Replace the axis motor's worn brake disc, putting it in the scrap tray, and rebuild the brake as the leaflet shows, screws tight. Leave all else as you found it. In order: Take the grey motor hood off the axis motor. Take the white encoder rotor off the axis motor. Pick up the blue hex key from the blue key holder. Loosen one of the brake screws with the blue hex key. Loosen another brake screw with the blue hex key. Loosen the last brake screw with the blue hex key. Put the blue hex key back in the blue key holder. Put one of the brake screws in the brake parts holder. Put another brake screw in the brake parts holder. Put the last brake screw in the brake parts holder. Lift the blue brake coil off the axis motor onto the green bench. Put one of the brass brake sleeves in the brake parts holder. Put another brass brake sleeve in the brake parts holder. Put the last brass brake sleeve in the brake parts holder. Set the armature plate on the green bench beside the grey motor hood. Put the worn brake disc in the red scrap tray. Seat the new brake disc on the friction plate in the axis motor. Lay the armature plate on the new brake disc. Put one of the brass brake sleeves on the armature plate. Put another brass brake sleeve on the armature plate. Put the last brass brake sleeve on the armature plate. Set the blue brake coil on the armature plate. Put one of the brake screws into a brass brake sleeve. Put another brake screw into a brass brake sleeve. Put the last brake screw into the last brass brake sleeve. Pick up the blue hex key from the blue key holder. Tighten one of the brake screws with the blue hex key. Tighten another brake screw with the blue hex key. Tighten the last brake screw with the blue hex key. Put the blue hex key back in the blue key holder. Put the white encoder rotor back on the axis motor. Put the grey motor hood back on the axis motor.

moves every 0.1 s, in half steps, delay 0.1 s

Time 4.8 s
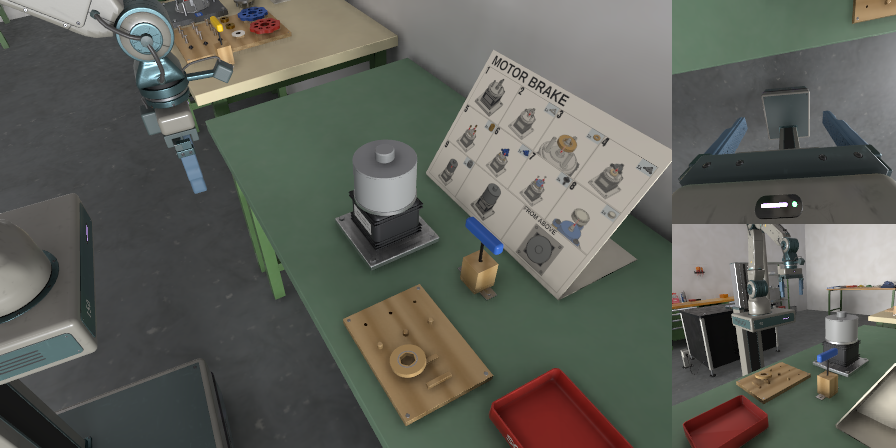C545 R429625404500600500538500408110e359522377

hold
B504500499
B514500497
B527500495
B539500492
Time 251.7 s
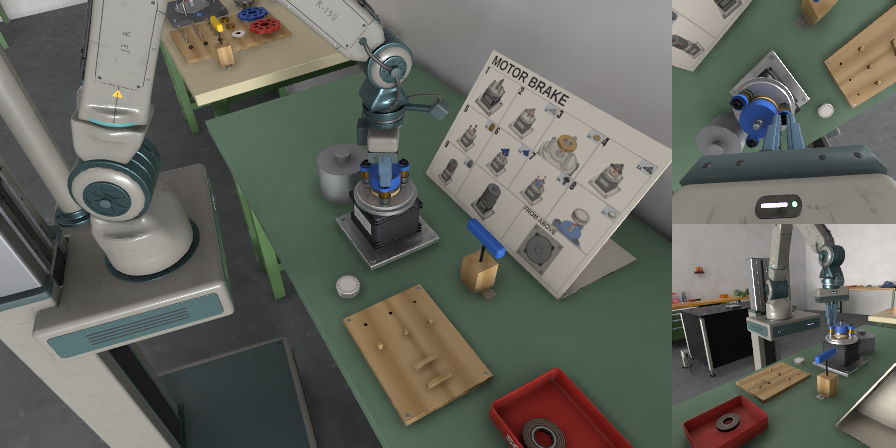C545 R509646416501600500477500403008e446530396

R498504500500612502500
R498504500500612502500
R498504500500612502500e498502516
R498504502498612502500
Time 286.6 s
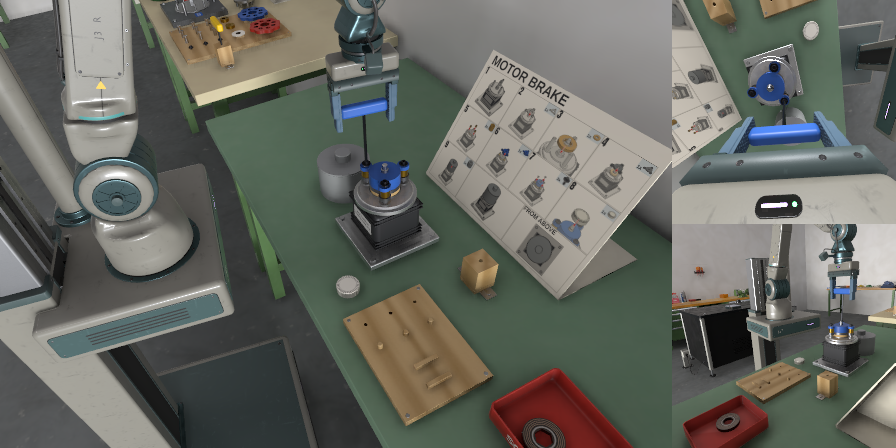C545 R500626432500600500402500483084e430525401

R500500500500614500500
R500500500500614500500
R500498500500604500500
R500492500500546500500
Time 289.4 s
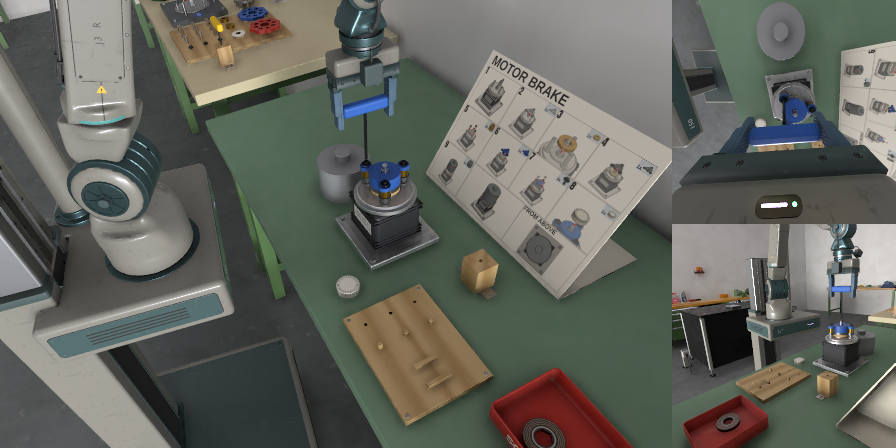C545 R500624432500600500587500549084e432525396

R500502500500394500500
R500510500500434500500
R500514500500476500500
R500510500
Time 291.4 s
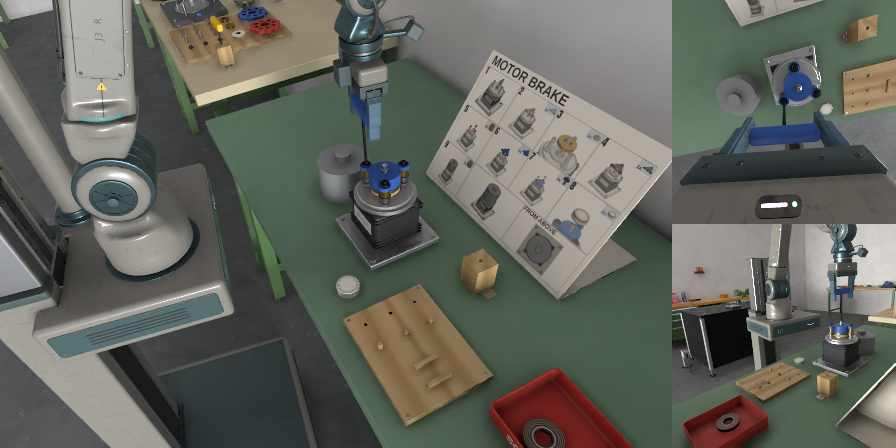C545 R500626432500600500521500402084e431525399

R500502502500620500500
R500500502500620500500
R500500500500618502500
R500500500500618500500
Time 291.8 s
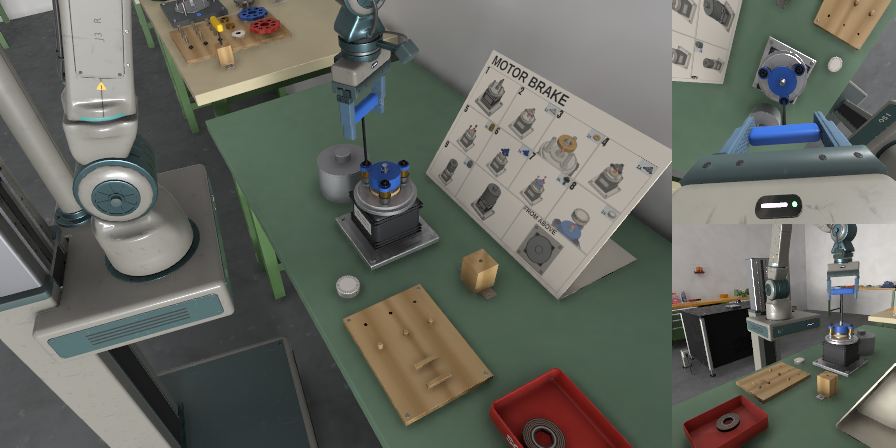C545 R500626432500600500436500423084e431525401

R500500500500620500500
R500500500500620500500
R500500500500618500500
R500500500500618500500
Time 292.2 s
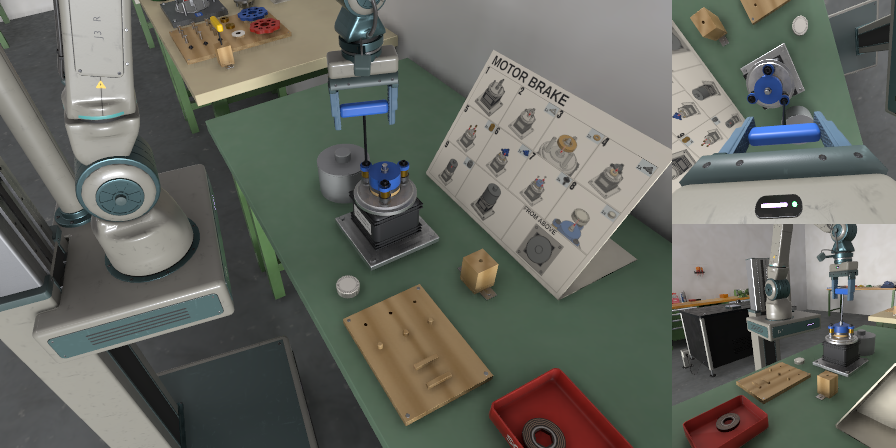C545 R500626432500600500400500502084e430525402

R500500500500618500500
R500498500500606500500
R500492500500548500500
R500484500500480500500
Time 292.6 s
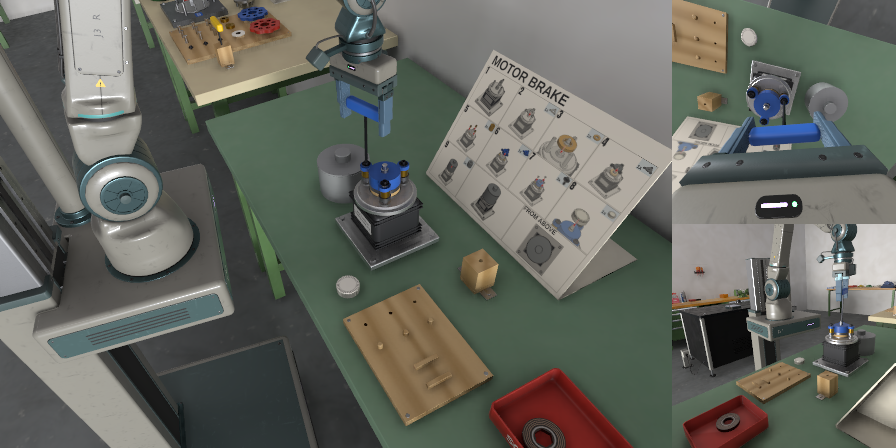C545 R500626432500600500436500577084e429525404

R500484500500426500500
R500494500500398500500
R500500500500388500500
R500500500500386500500
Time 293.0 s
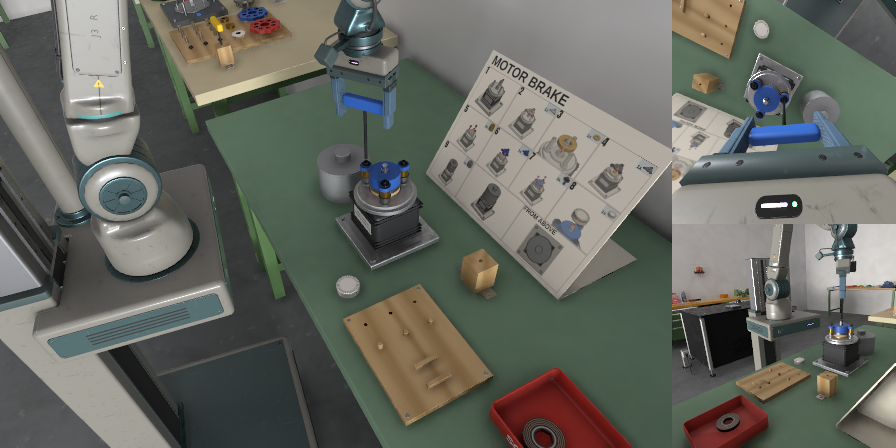C545 R500623432500600500410500543084e429525403

R498500500502386500500
R500500500502386500500
R500500500500386500500
R500500500500386500500
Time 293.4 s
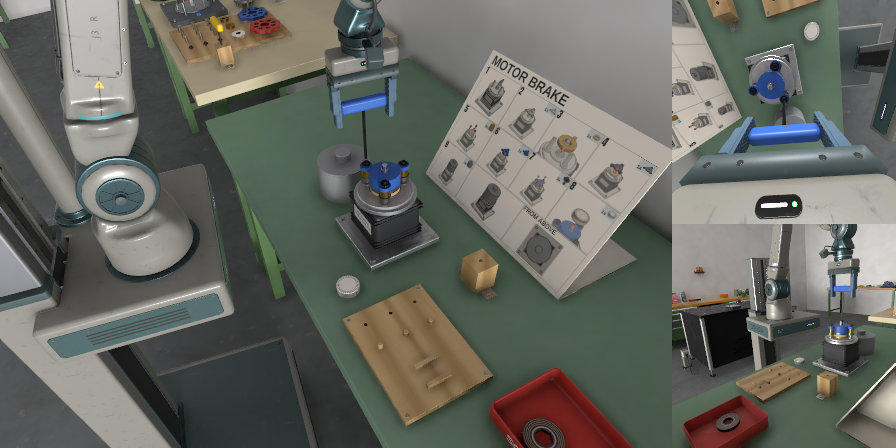C545 R500624432500600500409500460084e429525401

R500500500500386500500
R500500500500386500500
R500500500500386500500
R500500498500386500500
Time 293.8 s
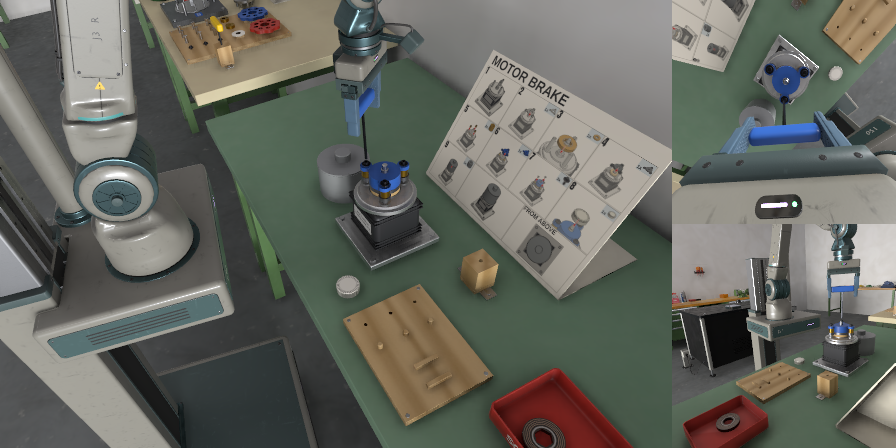C545 R500624432500600500471500404084e430525400

R498500498500384500500
R498500500500384500500
R500500500502386500500
R500500500502386500500
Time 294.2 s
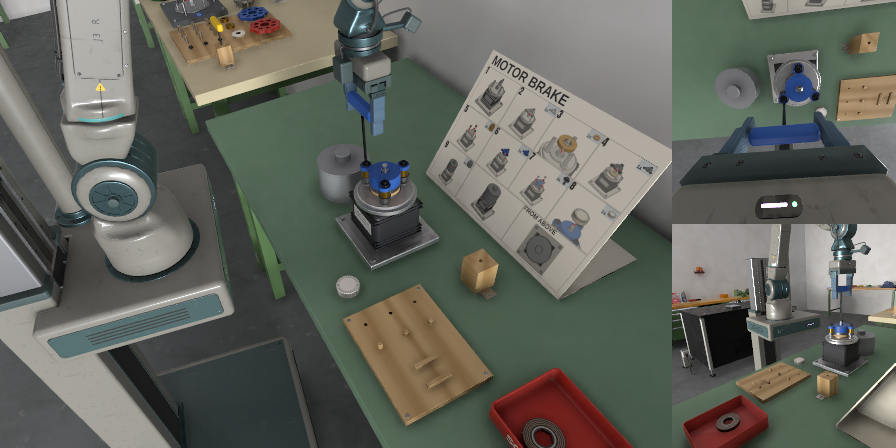C545 R500624432500600500554500416084e430525399

R500500498500386498500
R500500498500386498500
R500500500500386500500
R500500500500386500500
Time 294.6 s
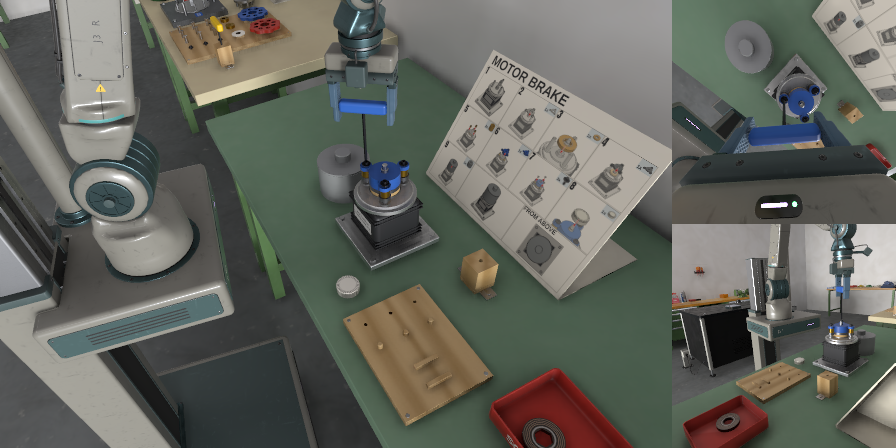C545 R500624432500600500599500486084e431525398

R500498500502384498500
R500498500502384498500
R500500498500386498500
R502504498500394500500
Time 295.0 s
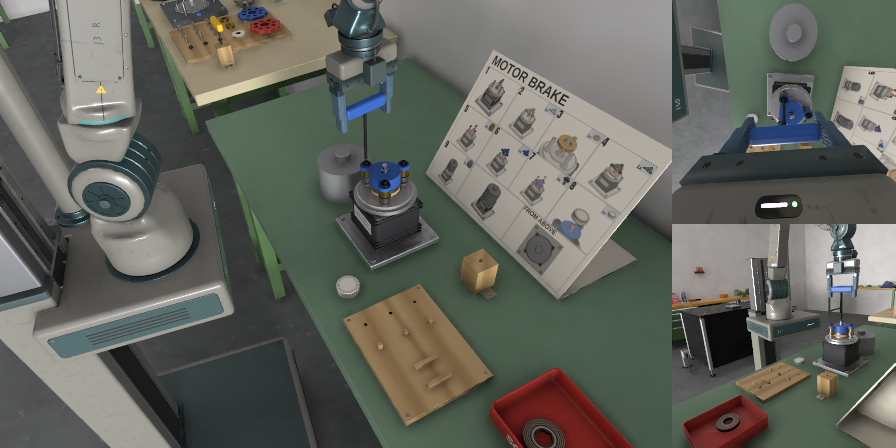C545 R500624432500600500574500567084e431525396

R500510500500434500500
R500514500500476500500
R500510500
hold
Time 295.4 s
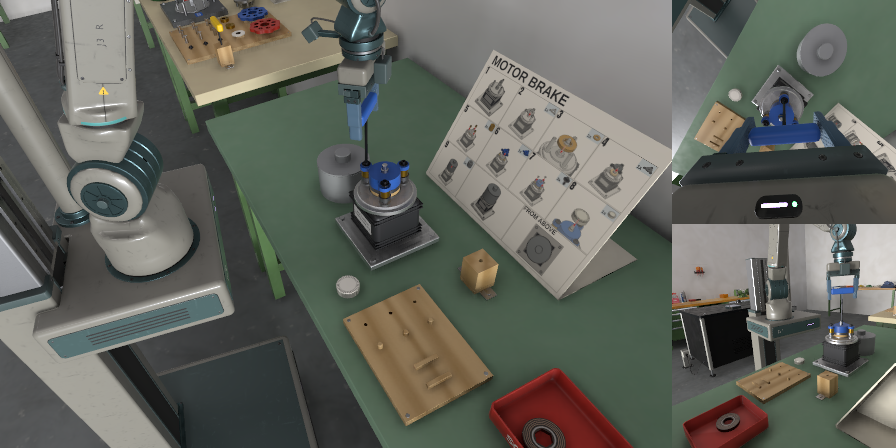C545 R500626432500600500532500595084e433525395

hold
R500502500500550500500
R500502500500600500500
R500502500500618500500
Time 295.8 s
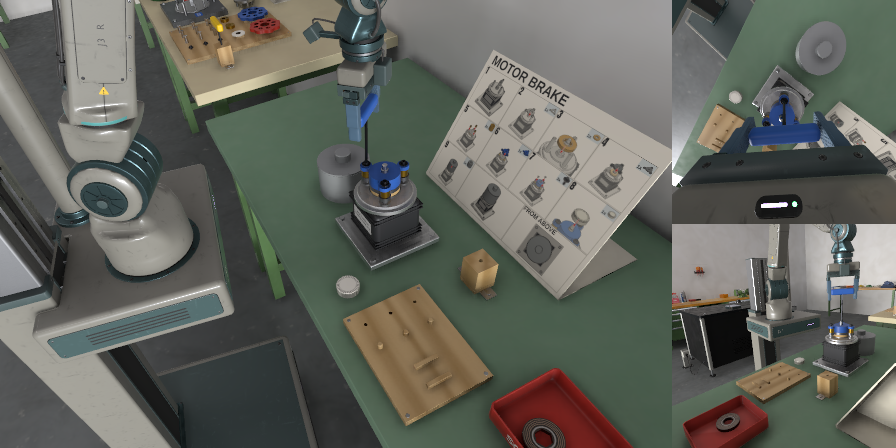C545 R500626432500600500545500589084e433525396

R500502500498620502500
R500502500498620502500
R500502500500620500500
R498502500500620500500
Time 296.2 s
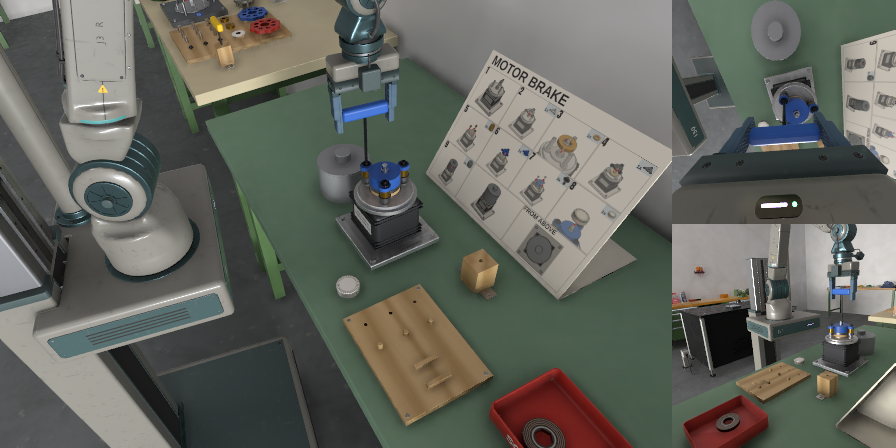C545 R500626432500600500598500521084e432525398

R500502500500620502500
R500502500500618502500
R500502502500618502500
R500502502498620500500
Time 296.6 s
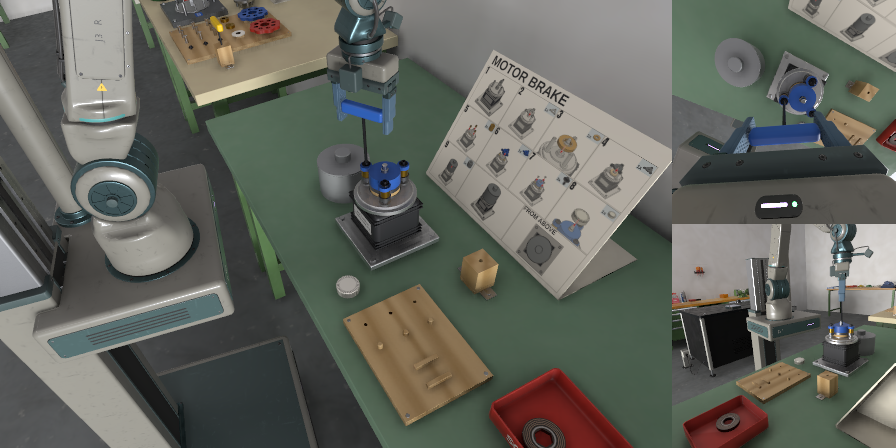C545 R500626432500600500577500437084e431525399

R500502502498620502500
R500502500500620500500
R500502500500620500500e500500500
R500502500500618500500
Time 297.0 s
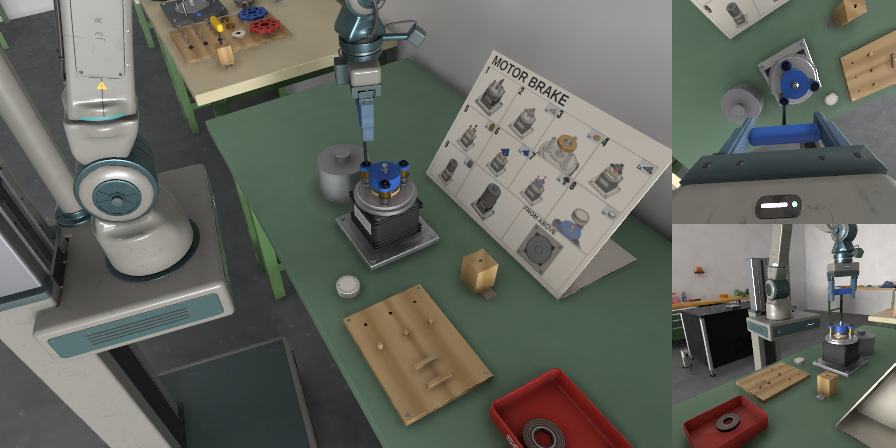C545 R500626432500600500498500400084e431525401

R500500500500618500500
R500500500500620500500
R500500500500620500500
R500500500500618500500
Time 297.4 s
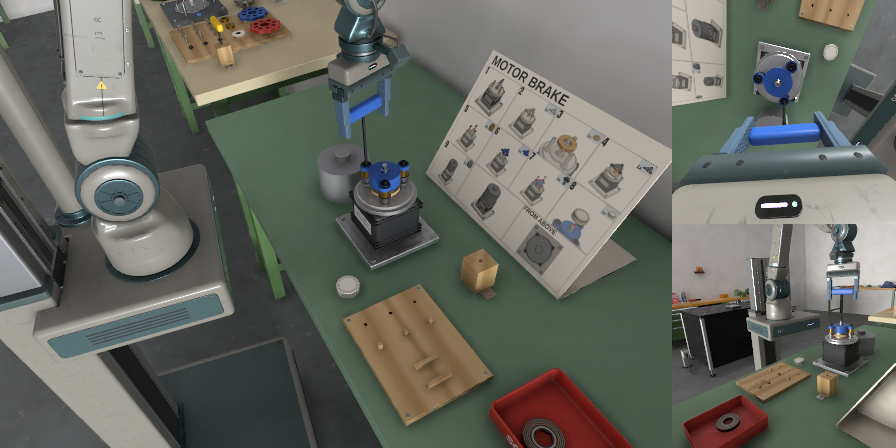C545 R500626432500600500421500439084e430525402

R500500500500618500500
R500500500500620500500
R500500500500620500500
R500500500500618500500
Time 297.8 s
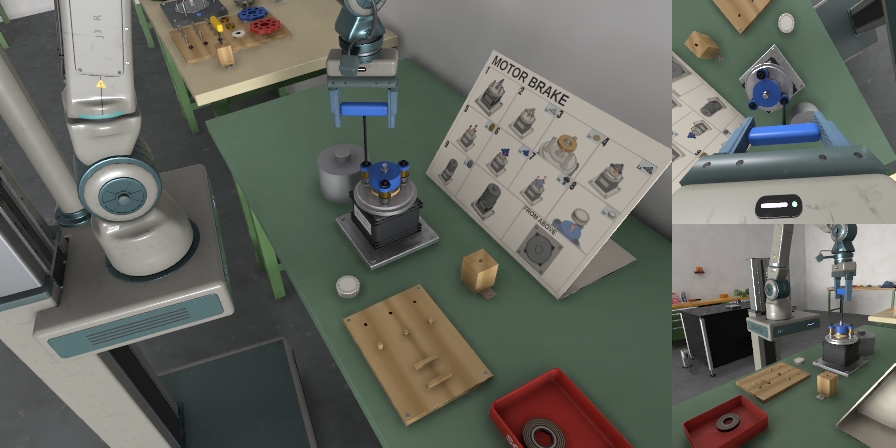C545 R500626432500600500403500524084e430525403

R500498500500606500500
R500492500500546500500
R500484500500478500500
R500484500500428500500
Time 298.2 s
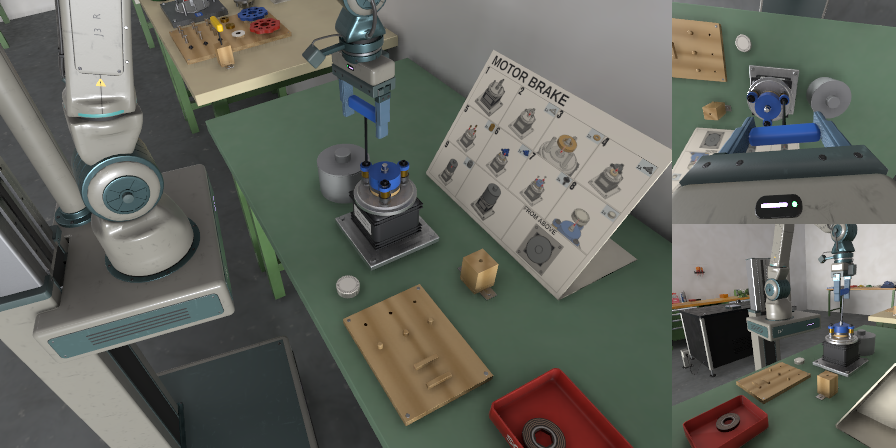C545 R500626432500600500438500579084e429525404

R498494500500398500500
R500500500502388500500
R500500500502386500500
R500500500500386500500
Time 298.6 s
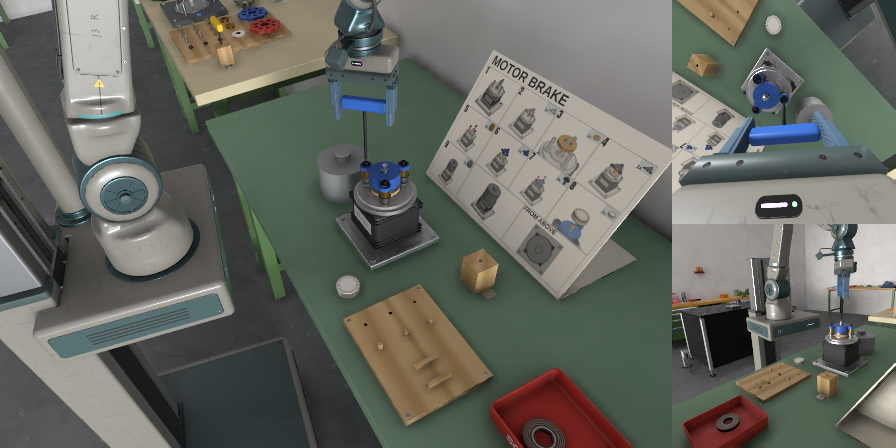C545 R500624432500600500403500523084e429525403

R500500500500386500500
R500500500500386500500
R500500498500386500500
R500500500500386500500
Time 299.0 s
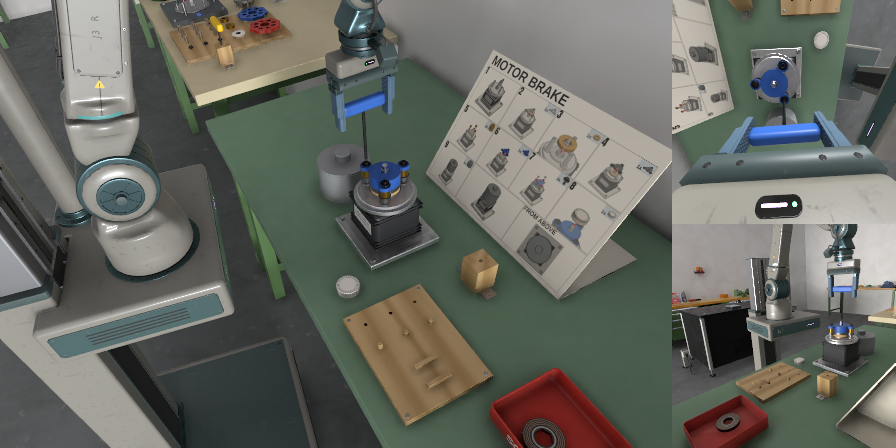C545 R500624432500600500419500441084e429525402

R498500500502386500500
R498500500502386500500
R500500498500386500500
R500500500500384500500
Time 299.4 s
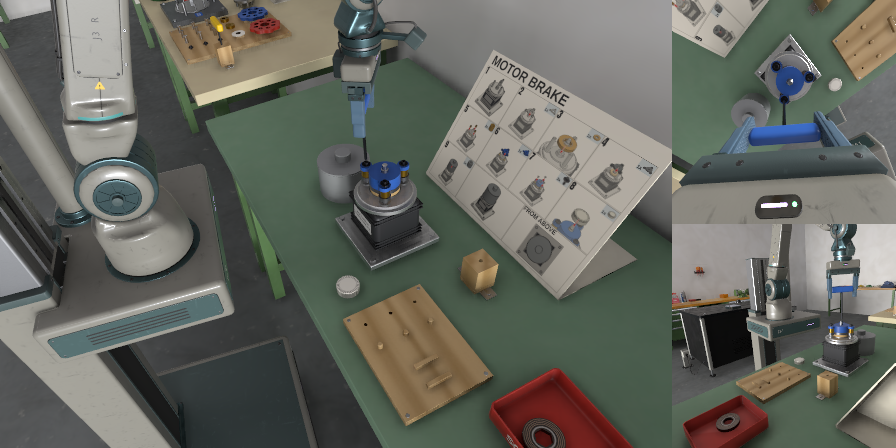C545 R500624432500600501492501400084e430525400

R500500500500384500500
R500500498500386498500
R500500500500386498500
R500500500500386500500
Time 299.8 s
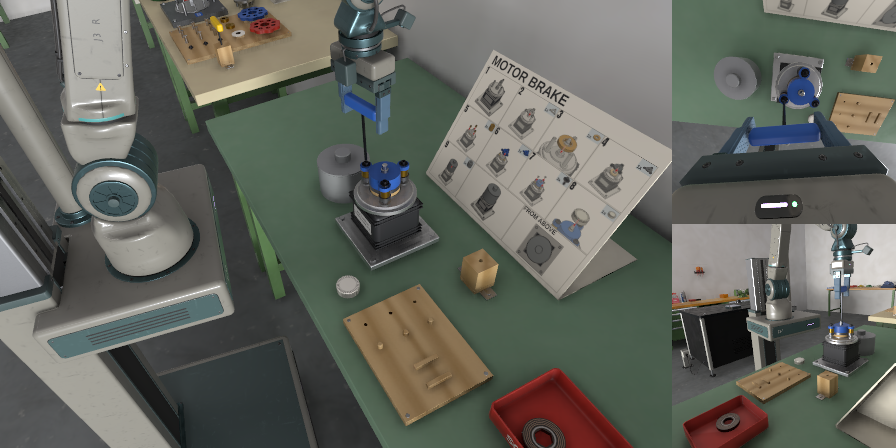C545 R500624432500600500571500429084e430525399

R500500498500386500500
R500500498502386500500
R500498500502386500500
R500498500500384498500
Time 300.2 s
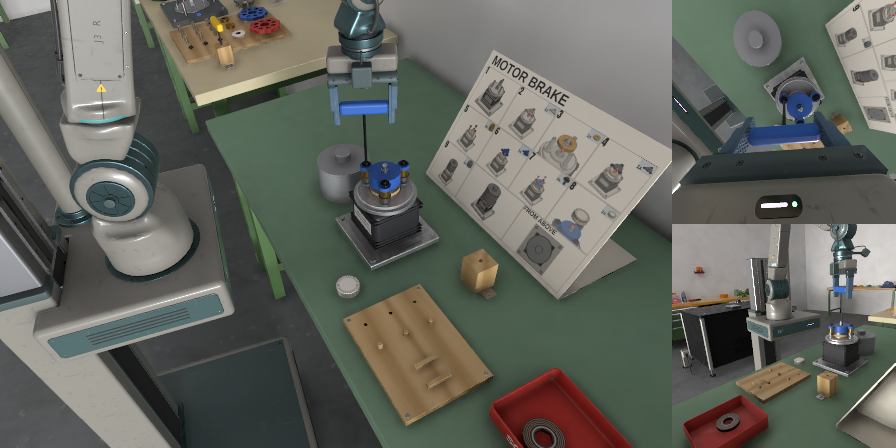C545 R500624431500600500600500508084e431525398

R500500500500384498500
R500502500500386498500
R502504498500394500500
R500508500500434500500
